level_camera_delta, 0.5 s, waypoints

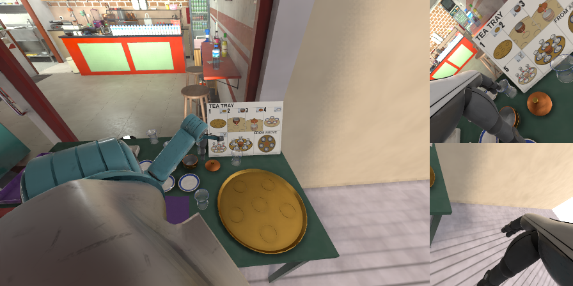R 446 463 -86, 0 100 0, 79 0 62, 96, tips 15 -12 123, 21 106 124, 4 106 125. L -56 495 511, 0 100 0, 6 0 -100, 96, tips 15 12 123, 21 -106 124, 4 -106 125. Base. Head 52 42. Camera 673, 0 67 74, 100 0 0

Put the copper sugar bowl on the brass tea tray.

R500500500 L437507541500465501500 B500500500
